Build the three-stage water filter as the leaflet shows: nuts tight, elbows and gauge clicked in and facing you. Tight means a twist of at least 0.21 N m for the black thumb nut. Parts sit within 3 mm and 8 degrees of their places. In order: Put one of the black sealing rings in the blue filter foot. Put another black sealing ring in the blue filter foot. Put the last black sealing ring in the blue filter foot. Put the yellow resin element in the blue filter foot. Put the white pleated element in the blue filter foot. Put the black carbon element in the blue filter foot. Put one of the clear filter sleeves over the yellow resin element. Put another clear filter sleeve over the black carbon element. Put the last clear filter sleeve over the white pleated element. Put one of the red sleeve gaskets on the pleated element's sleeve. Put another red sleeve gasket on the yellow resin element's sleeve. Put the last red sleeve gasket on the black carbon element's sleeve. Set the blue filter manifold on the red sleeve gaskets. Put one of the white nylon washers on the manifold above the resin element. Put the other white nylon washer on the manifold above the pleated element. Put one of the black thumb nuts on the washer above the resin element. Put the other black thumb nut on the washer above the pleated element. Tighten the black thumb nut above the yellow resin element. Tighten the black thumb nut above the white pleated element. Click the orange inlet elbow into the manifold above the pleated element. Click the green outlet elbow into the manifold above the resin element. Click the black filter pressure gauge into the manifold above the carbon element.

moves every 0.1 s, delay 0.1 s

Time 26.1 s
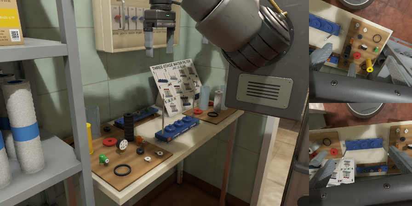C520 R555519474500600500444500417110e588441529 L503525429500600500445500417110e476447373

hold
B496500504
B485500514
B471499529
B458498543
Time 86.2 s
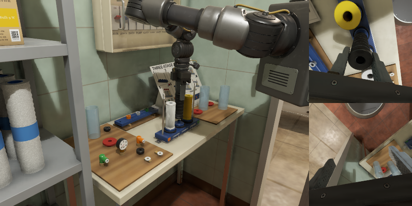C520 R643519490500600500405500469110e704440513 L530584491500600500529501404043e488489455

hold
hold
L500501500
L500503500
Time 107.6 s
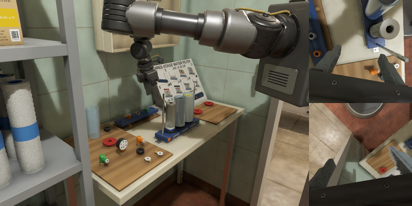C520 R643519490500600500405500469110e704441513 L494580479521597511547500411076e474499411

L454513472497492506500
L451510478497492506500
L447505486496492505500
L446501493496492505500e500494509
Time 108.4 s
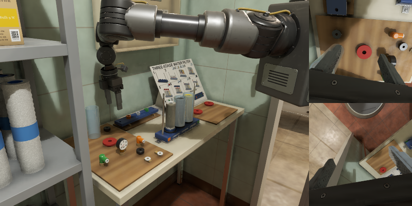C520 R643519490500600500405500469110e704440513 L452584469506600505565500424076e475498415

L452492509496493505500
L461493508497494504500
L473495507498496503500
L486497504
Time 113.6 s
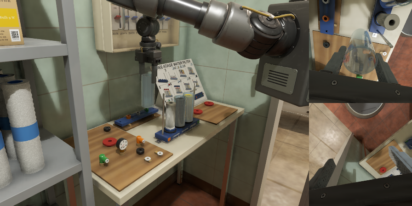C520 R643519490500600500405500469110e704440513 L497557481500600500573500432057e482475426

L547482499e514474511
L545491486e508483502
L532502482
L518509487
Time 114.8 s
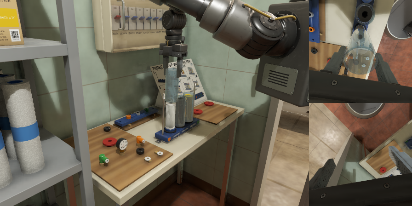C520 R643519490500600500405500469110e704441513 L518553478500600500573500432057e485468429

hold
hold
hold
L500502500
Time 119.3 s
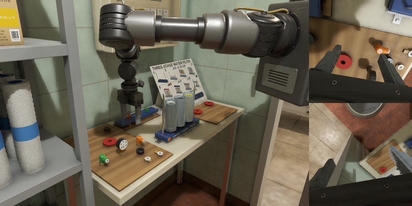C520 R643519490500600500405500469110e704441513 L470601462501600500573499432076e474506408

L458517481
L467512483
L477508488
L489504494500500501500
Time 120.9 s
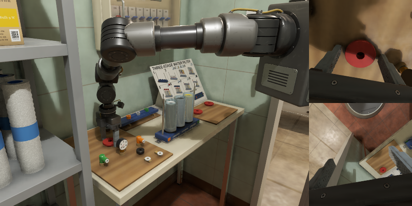C520 R643519490500600500405500469110e704440513 L453620455500600500573500432076e474513410

hold
hold
hold
hold
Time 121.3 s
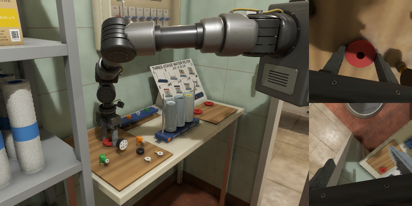C520 R643519490500600500405500469110e704440513 L453620455500600500573500432059e474513410

hold
L500490500500500500493
L503481501500500500504
L513481507
L526487513
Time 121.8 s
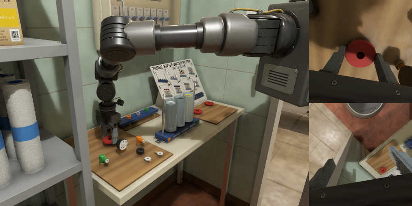C520 R643519490500600500405500469110e704440513 L454615455500600500573500432059e474511408

L538490520
L544489524
L545484527
L543477528
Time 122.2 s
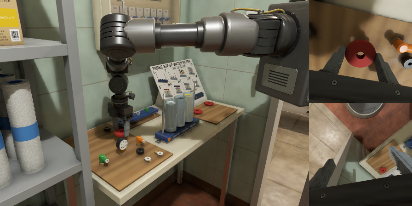C520 R643519490500600500405500469110e704440513 L469611463500600500573500432059e474510412

L539470527
L535464526
L532460526
L530459523e504477523
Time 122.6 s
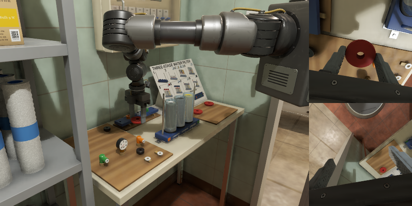C520 R643519490500600500405500469110e704440513 L485598474500600500573500432059e475505420

L530457522e506467524
L531456519e508463523
L535458514e510462521
L539464507e511467519
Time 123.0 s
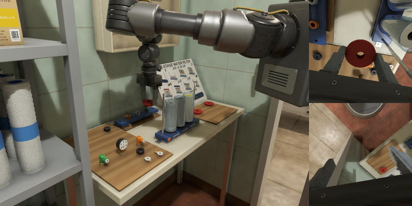C520 R643519490500600500405500469110e704440513 L497580482500600500573500432059e478491429

L544477496
L545492486
L534507484
L520514489
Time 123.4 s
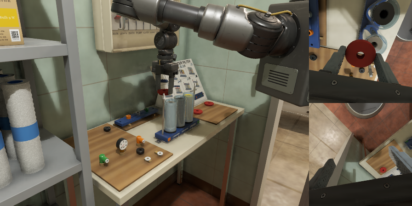C520 R644519490500600500405500469110e704440513 L514573480499600500573501432059e480486434

L509513494
hold
hold
hold
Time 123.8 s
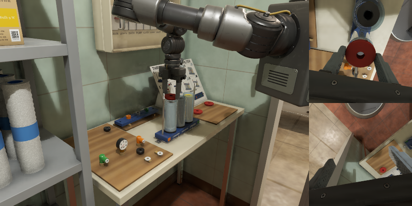C520 R643519491500600500405500469110e704440513 L518577478500600500573500432059e480488435

L501501500
L501503500
L500506501
L500507500
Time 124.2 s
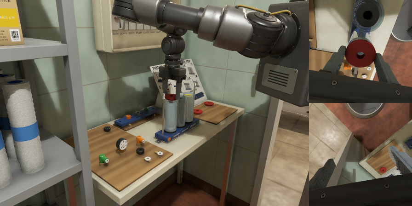C520 R643519490500600500405500469110e704440513 L518577478500600500573500432059e480488436

L500507500
L500507500
hold
hold
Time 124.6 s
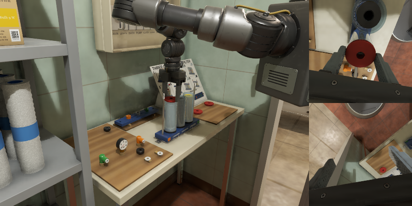C520 R643519490500600500405500469110e704440513 L518581478500600500573500432059e480490436

hold
L501500500500500500514
L501500500500500500511
hold
hold
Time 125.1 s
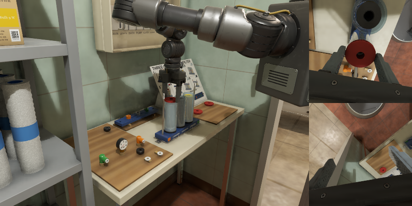C520 R643519490500600500405500469110e704440513 L518581478500600500573500432070e480490437

L500495500
L501486501
L508482509501499500500
L518486522501498499500e511485522
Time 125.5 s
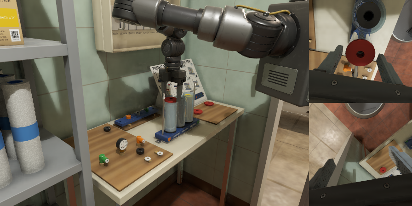C520 R643519490500600500405500469110e704440513 L518577478500600500573500432070e481487437

L527492535502496498500
L533496544502495498500
L536500547502495498506
L537503548503496498500
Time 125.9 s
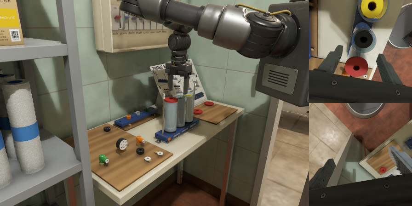C520 R643519490500600500405500469110e704440513 L530574493502600503577500436070e489484454

L536506547503496498500
L535508546503495498500e529504541
L535512547504495498500e530507539
L534516547504495498500e530512537
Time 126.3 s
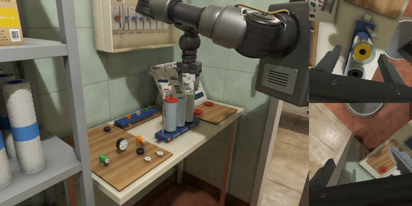C520 R643519490500600500405500469110e704441513 L544577512505600506581500441076e501486471

L533520547504495498500e530517535
L531522546503495498500e533520534
L529525544503495498500e532522530
L529527544504495498500e532524527
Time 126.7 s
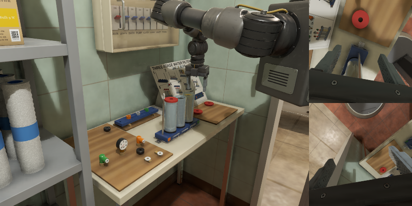C520 R643519490500600500405500469110e704440513 L558585531507599510585500447076e515493485

L528528543504496498500e534525525
L527529544504496498500
L527528545504495499500
L528527546504495499500
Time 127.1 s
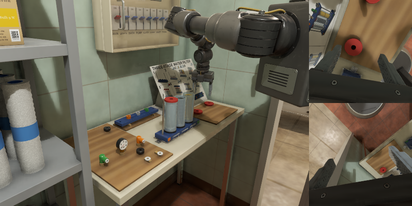C520 R643519490500600500405500469110e704441513 L570596548509598515588499452076e531504495

L528524546504495499500
L526522545504495499500
L523518539504496499500
L517512530503497500500
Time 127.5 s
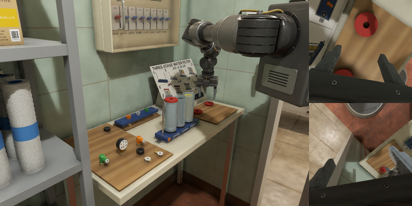C520 R644519491500600500405500469110e704441513 L582606566510598519591499459076e553515502

L509507519502498500500
L503503509502499500500
L499501502
hold
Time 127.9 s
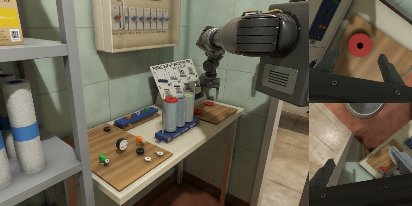C520 R644519491500600500405500469110e704441513 L586609573510597522592500461076e561518502

hold
L501513502
L503525505
L504529505
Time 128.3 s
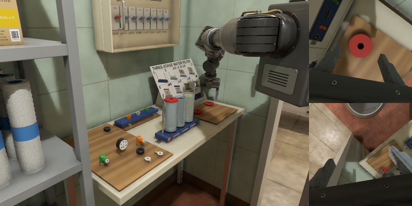C520 R643519490500600500405500469110e704441513 L586612573510597522592500461076e564523502

L502523505
L501513503
hold
hold
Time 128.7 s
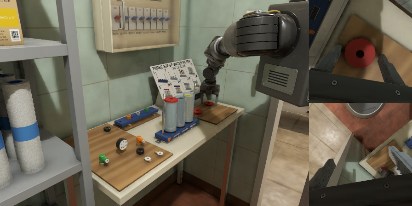C520 R644519491500600500405500469110e704441513 L587620575510597522592500461076e572530501

L500500500500500500476
hold
hold
hold
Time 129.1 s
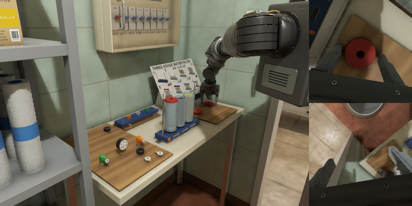C520 R643519490500600500405500469110e704441513 L586620575510597522592500461060e572530501

hold
hold
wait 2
L499488499
L497477497
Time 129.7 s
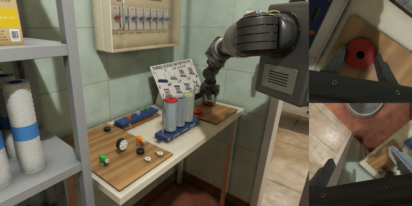C520 R643519490500600500405500469110e704441513 L587620575510597522592500461057e571528501

L490466489
L483462479
L475458472
L470459467
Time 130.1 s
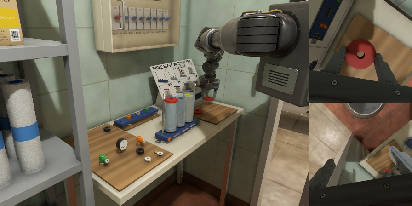C520 R644519491500600500405500469110e704441513 L582606570509597523592501461057e548514501

L467463465
L466466464
L464470464
L462472465
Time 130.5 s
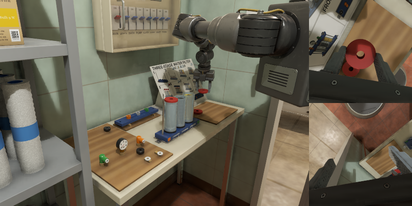C520 R643519490500600500405500469110e704441513 L569591556510597523592500461057e525502492

L460475464
L459476463
L458479462
L458480462
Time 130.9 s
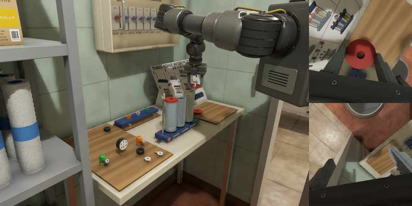C520 R643519490500600500405500469110e704441513 L552581542510597523592500461057e507495479

L459482460
L462484457
L470487453
L481491450
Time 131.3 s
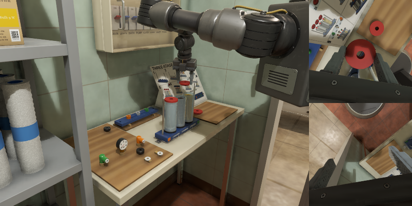C520 R643519490500600500405500469110e704441513 L536573526510597523592500461057e492492461

L501497450
L518505454e492499485
L523512469
L519515483
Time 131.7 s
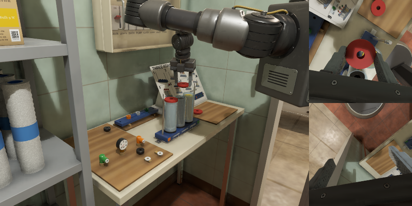C520 R643519490500600500405500469110e704440513 L538573507509597523592501461057e487492453

L510511494
hold
hold
hold
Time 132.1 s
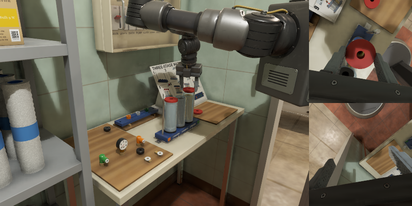C520 R643519491500600500405500469110e704441513 L541577504510597522592500461057e487493455

hold
L500502500
L500504500
L500507499
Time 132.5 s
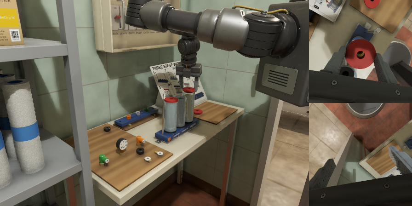C520 R644519490500600500405500469110e704440513 L541577504510597522592500461057e487494455

L500507499
L500507499
L500507500
L500505500
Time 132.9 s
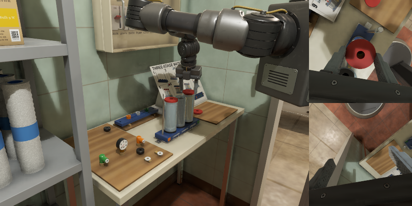C520 R643519490500600500405500469110e704440513 L541580504510597522592500461057e487496455

hold
hold
L500501500500500500515
L500501500500500500513
hold
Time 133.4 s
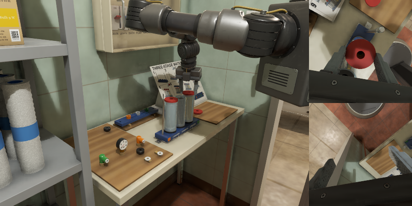C520 R643519490500600500405500469110e704440513 L541581504510597522592500461057e487496455

hold
hold
hold
L500494499
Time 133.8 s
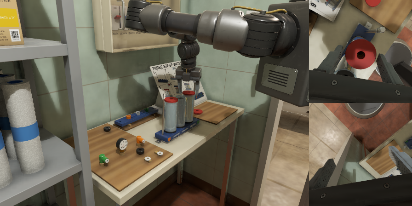C520 R643519490500600500405500469110e704440513 L541581504510597522592500461070e487496455

L500486498
L504482505499500501500
L511486519497500501500
L519494535495500502506
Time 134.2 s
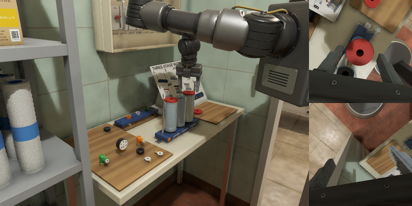C520 R643519490500600500405500469110e704440513 L543575506509597521592500460070e490492458

L524504544494500502500e538494549
L525516546494500503500
L523526543495500503500
L519535537495500503500
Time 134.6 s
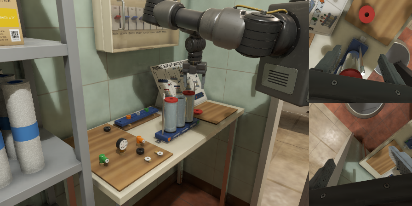C520 R644519491500600500405500469110e704440513 L553580524505599512592500461076e506493477

L516542533494500503500
L514546529495500503500
L514549527495500502500
L511543522496500502500
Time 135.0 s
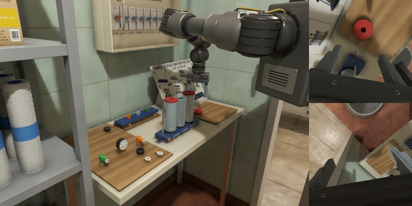C520 R643519490500600500405500469110e704440513 L559599537502600504592500461076e522505491

L508534516497500502500
L505522510498500502500
hold
L500502501
